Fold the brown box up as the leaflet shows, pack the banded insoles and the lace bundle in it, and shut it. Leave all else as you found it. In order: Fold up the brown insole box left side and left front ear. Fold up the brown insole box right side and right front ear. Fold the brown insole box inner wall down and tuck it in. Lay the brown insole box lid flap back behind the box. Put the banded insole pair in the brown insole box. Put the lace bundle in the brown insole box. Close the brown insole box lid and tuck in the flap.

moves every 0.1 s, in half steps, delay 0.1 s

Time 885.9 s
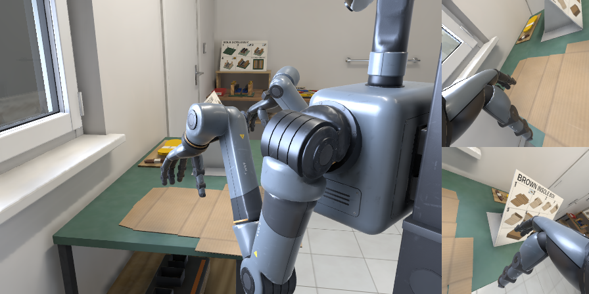C517 R529580542498600501437498578096t517487622i529606624m506607625r482607621e600599500 L476595460504600500561498421096t517513622i529394623m506393625r482393621e521615395

hold
R500494500 L500496500
R500482500e500482500 L500482500e500482500
R500468500e502466499 L500466500e502464499
R502454499e500456500 L502454499e498456501
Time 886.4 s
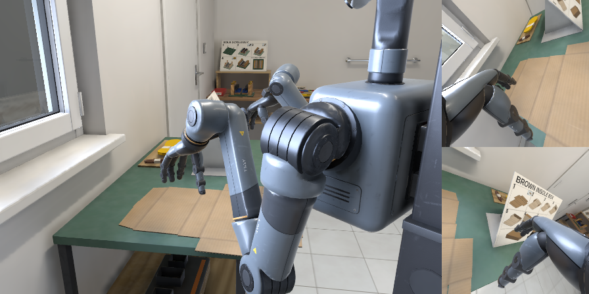C517 R529576543498600501437498578096t517487622i529606624m506607625r482607621e600595501 L476591460504600500561498421096t517513622i529394623m506393625r482393621e521611396

R502446499e494454505 L502448499e494456509
R500450500e495456504 L500450500e494458509
R498462501e500460500 L498460501e500460500
R500462500e502460499 L500462500e500460497
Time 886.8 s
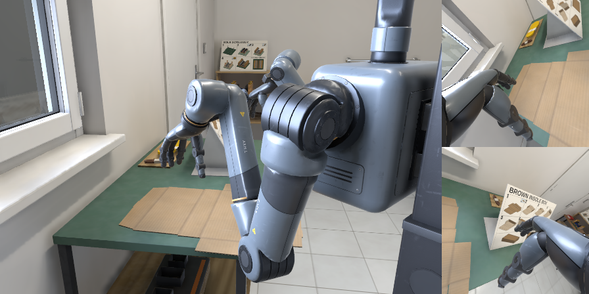C517 R529566543498600501437498578096t517487622i529606624m506607625r482607621e599585501 L476580460504600500561498421096t517513622i529394623m506393625r482393621e520601397

R502460499e502460499 L502462499e500460497
R500466500e505464496 L500466500e505462494
R500482500e508474494 L500480500e509470489
L500494500
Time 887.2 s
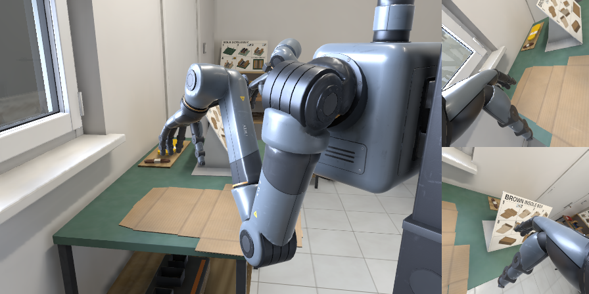C517 R529559543498600501437498578096t517487622i529606623m506607625r482607621e599579501 L476574460504600500561498421096t517513622i529394623m506393625r482393621e520595396

hold
hold
hold
hold
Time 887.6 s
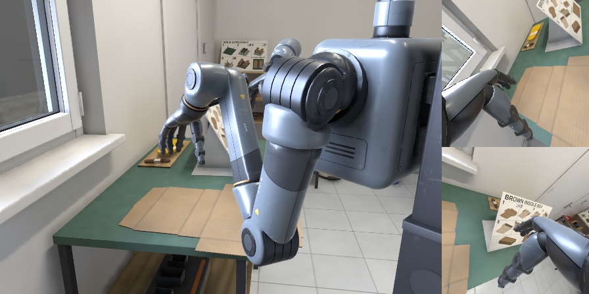C517 R529559543498600501437498578096t517487622i529606623m506607625r482607621e600578500 L476574460504600500561498421096t517513622i529394623m506393625r482393621e521593395

B500500502
B500500506
B499500513
B499500521
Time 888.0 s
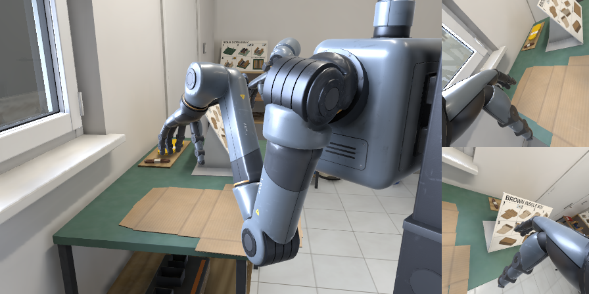C517 R527559542498600501436498577096t517487622i529606623m506607625r482607621e599578501 L476574458504600500562498422096t517513622i529394623m506393625r482393621e521593394

R498498497 B499500529
L498500497 B499500535
B498500541
B498500546
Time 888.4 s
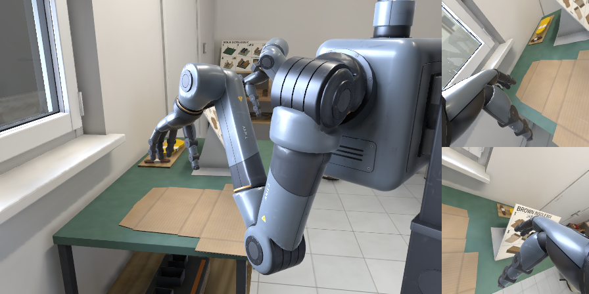C517 R513559534498600501428498570096t517487622i529606623m506607625r482607621e589578501 L471574446504600500570498428096t517513622i529394623m506393625r482393621e523593387

B497500552
R499500498 B497500557
B497500562
B497500566
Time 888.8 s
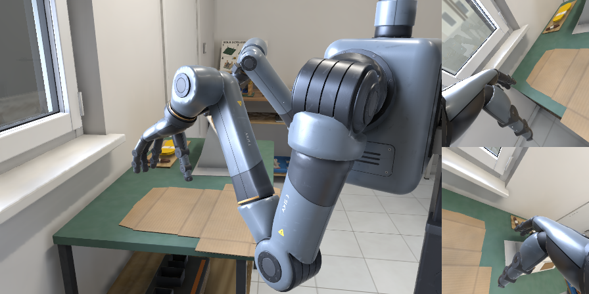C517 R493559519498600500417498556096t517487622i529606623m506607625r482607621e573578500 L467574425504600501581498441096t517513622i529394623m506393625r482393621e528593376

B497500570
R500498500 L502500499 B497500574
B496500578
B496500581
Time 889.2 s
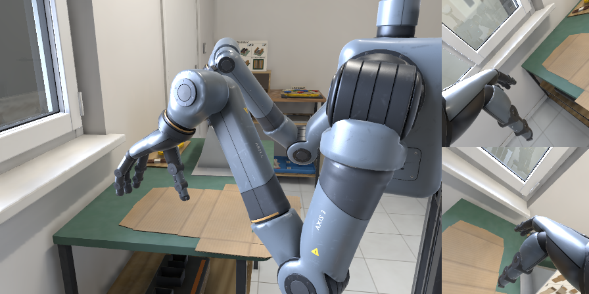C517 R471559495498600500407498536096t517487622i529606623m506607625r482607621e554577494 L467574397503600502592498461096t517513622i529394623m506393625r482393621e538593363

R500498497 L500498497 B496500582
B496500583
B496500584
B496500584
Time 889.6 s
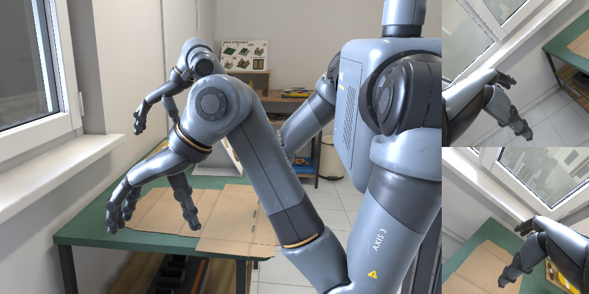C517 R454559462498600499401498512096t517487622i529606623m506607625r482607621e534577482 L474574366503600503599498485096t517513622i529394623m506393625r482393621e551593352

B496500584
B497500583
B497500581
B496500578
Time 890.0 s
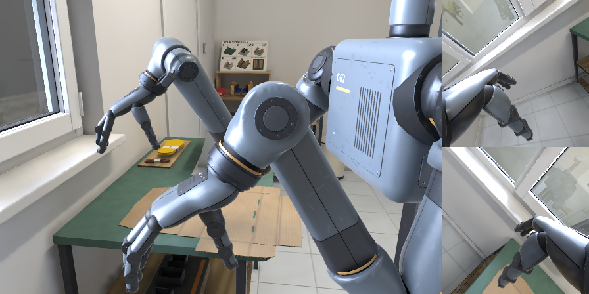C517 R445559427498600499401498487096t517487622i529606623m506607625r482607621e517577466 L488574339502600503599498510096t517513622i529394623m506393625r482393621e567593344

R501500502 L501500502 B496500576
B496500573
B497500569
B497500564
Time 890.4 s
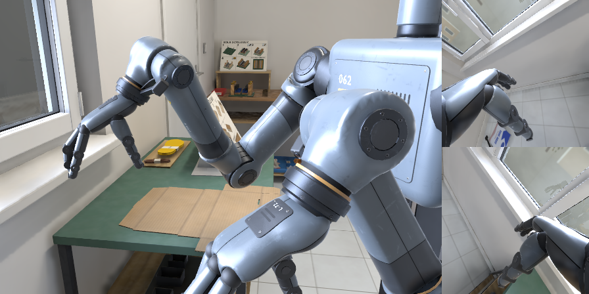C517 R445559394498600499406498465096t517487622i529606623m506607625r482607621e507577449 L507574318501600504595498532096t517513622i529394623m506393625r482393621e582593340

L498500501 B497500559
B497500553
B498500547
R500500503 B498500542
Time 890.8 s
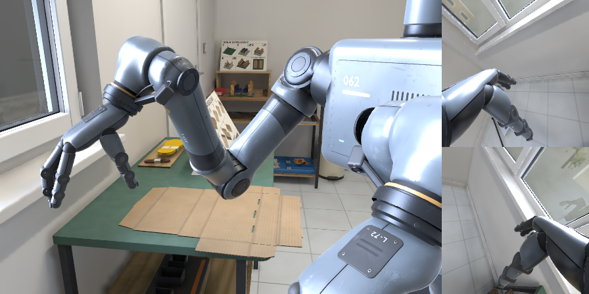C517 R450559370499600498414498450096t517487622i529606623m506607625r482607621e502577434 L523574306501600504588498547096t517513622i529394623m506393625r482393621e594593340

B498500536
L498500501 B498500529
B499500522
B499500516
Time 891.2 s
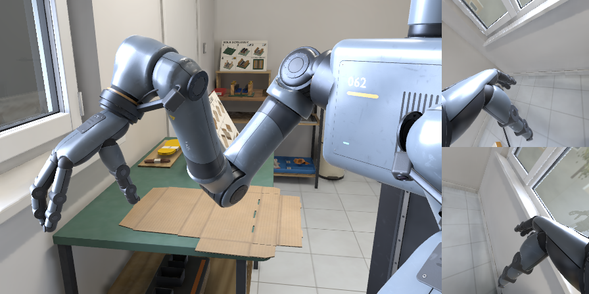C517 R454559358499600498419498442096t517487622i529606623m506607625r482607621e500577426 L533574300500600504583498556096t517513622i529394623m506393625r482393621e600593341

R500500503 L498500501 B500500509
B498500503
R498500501 B491500502
B479500506
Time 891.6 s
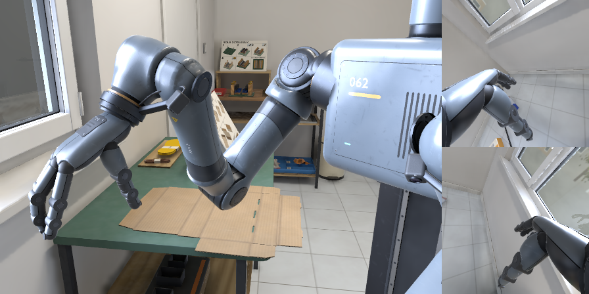C517 R455560356499600498420498440096t517487622i529606623m506607625r482607621e501578426 L536574300501600504582497557096t517513622i529394623m506393625r482393621e603593342

B466500511
B456499516
B448499519
B442499519
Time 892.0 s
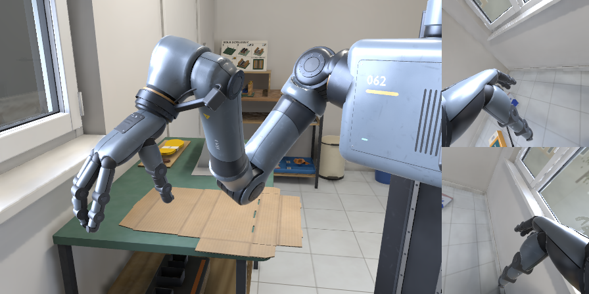C517 R472559362499600498422498437096t517487622i529606623m506607625r482607621e515578433 L555574309500600504580498560096t517513622i529394623m506393625r482393621e620593354

B438499518
B437499520
B439498520
B443499518
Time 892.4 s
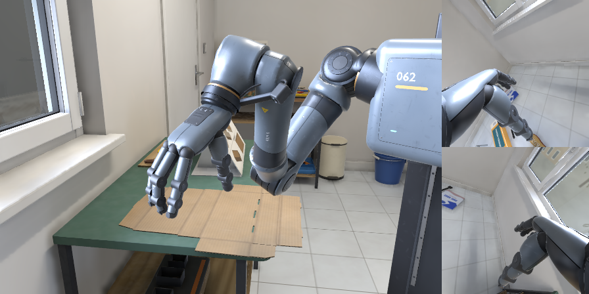C517 R497559372499600498426498433096t517487622i529606623m506607625r482607621e534578445 L583574324500600504576498565096t517513622i529394623m506393625r482393621e644593373

B450499514
B459499510
B470499509
B482500504
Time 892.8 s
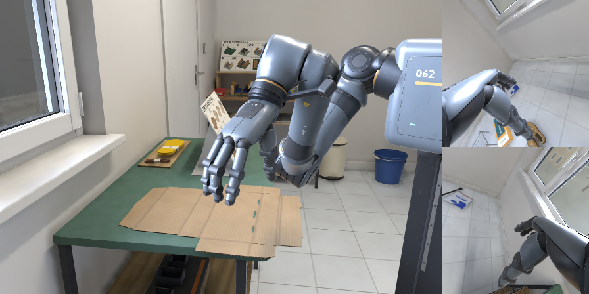C517 R513559380499600498429498430096t517487622i529606623m506607625r482607621e547578454 L601573336499600503573498568096t517513622i529394623m506393625r482393621e660593386

B494500499
B499500492
L495502496 B499500483
B497500472
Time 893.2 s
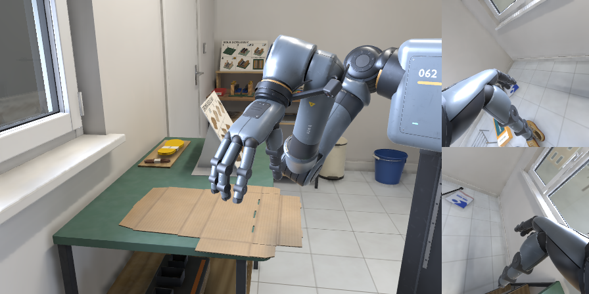C517 R512559383499600498428498431096t517487622i529606623m506607625r482607621e549578458 L599574337500600504574497567096t517513622i529394623m506393625r482393621e660593387

R502496506 L501496504 B495500463
B493500454
R500500503 L498500501 B493500447
B492500440
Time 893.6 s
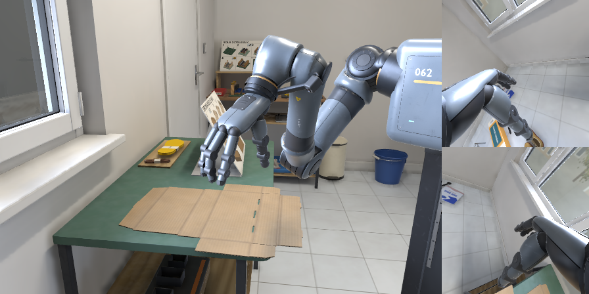C517 R507559404499600498419498441096t517487622i529606623m506607625r482607621e553578472 L587574346500600504583498556096t517513622i529394623m506393625r482393621e654593387

L498500501 B491500434
B490500428
R501498504 B489500423
B489501420
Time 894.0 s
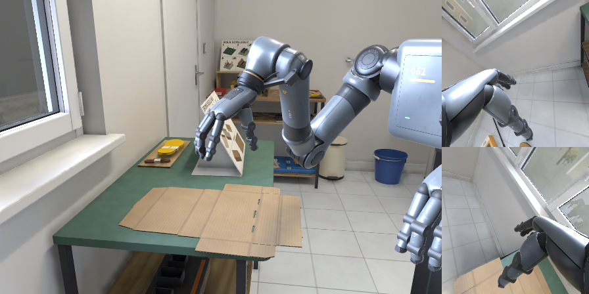C517 R504559437499600498408498460096t517487622i529606623m506607625r482607621e563578494 L569574364501600504593498537096t517513622i529394623m506393625r482393621e644593389

B489501418
B489501420
R502500499 B489501422
B489501424
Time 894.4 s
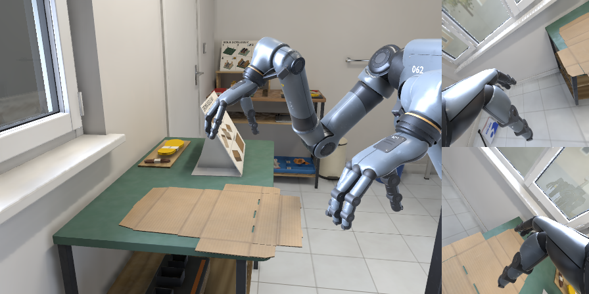C517 R509559474498600499401498483096t517487622i529606623m506607625r482607621e580578515 L555574387502600503599498514096t517513622i529394623m506393625r482393621e633593394

B489501427
B490500433
B492500440
B493500447
